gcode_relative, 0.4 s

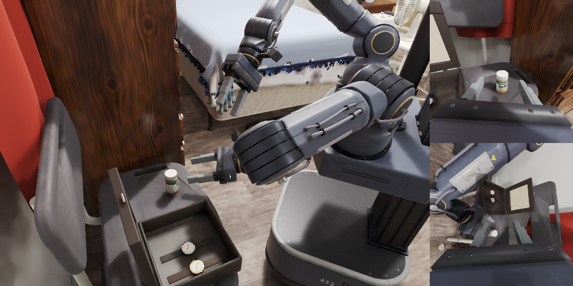R 389 270 786, 9 76 -64, 43 55 72, 52. L 462 331 592, 90 36 -25, 36 -93 -6, 76. Camera 169 888 1154, 31 -74 -60, -92 -39 2

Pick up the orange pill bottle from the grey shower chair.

T2 G91 G1 X3.9 Y-6.0 Z-5.9 A-2.8 B-0.9 C2.4 S76.4
